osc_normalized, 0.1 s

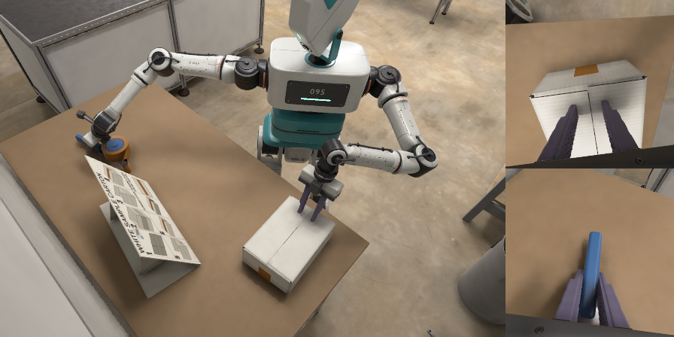R 129 -890 801, -24 -55 -80, -92 40 0, 22. L 450 -1 899, 22 -15 -96, 57 82 0, 40. Base. Camera 1043 -171 1853, -63 -2 -78, -7 100 3

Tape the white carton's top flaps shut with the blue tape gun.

[0.002, 0.008, 0.042, 0.001, -0.007, 0.007, 1.00, 0.000, 0.000, 0.000, 0.000, 0.000, 0.000, 0.37, 0.000, 0.000, 0.000]
